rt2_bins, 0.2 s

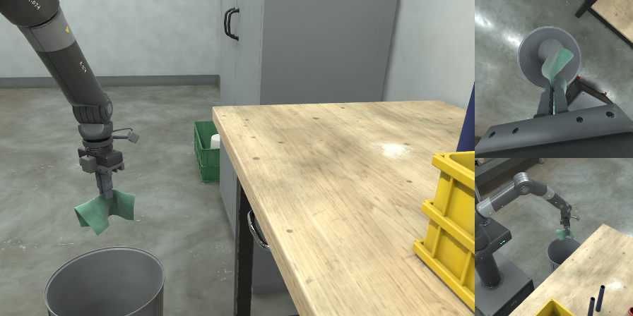R 359 558 692, 3 1 -100, 71 -70 1, 5. Camera 508 -379 1164, 18 91 -38, 98 -19 2

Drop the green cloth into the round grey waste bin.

0 117 130 92 127 131 137 239
